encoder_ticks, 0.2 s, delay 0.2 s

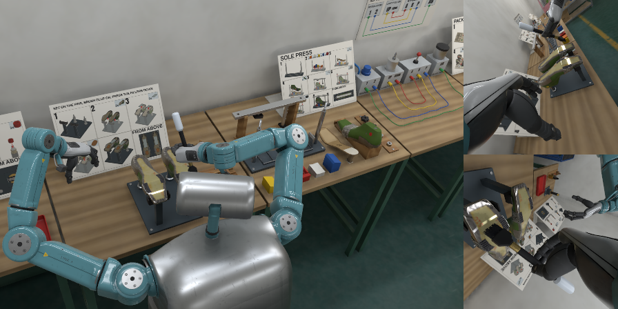R joints 125 36 -72 132 63 -84 -3, 485 -77 302, 85 -28 -45, 24 96 -14, 9, tips 13 34 124, 21 56 125, 5 58 126. L joints 119 53 -66 85 -65 94 157, 515 260 292, 0 0 -100, -42 91 0, 85, tips 15 3 125, 21 -97 125, 4 -97 125. Torso joints 205. Base. Camera -572 400 1433, 60 -38 -70, -45 -89 9
3473,2454,1224,3554,2760,1090,2016,9,13,34,124,21,56,125,5,58,126,3397,2655,1294,3012,1306,3112,3834,85,15,3,125,21,-97,125,4,-97,125,205,0,0,2048

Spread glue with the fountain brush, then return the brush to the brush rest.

3456,2478,1226,3562,2778,1126,1957,0,14,61,113,20,42,119,5,46,120,3397,2655,1294,3012,1307,3112,3833,85,15,3,125,21,-97,125,4,-98,125,205,0,0,2048
